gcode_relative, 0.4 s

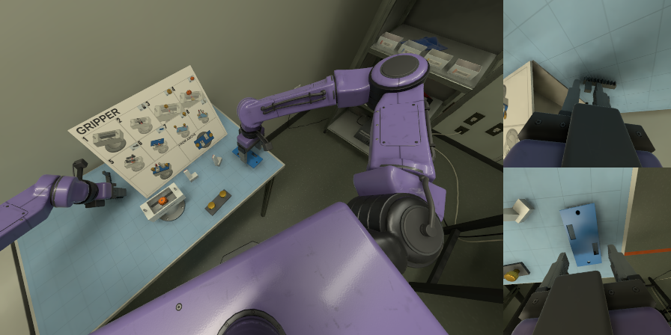R 473 -203 52, 0 0 -100, 38 -92 0, 76. L 541 307 27, 33 -11 -94, 31 95 0, 28. Camera 110 -29 628, 45 -22 -87, -44 -90 0

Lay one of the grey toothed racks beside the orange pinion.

T2 G91 G1 X0.0 Y-0.4 Z0.0 A0.0 B0.0 C0.0 S0.0
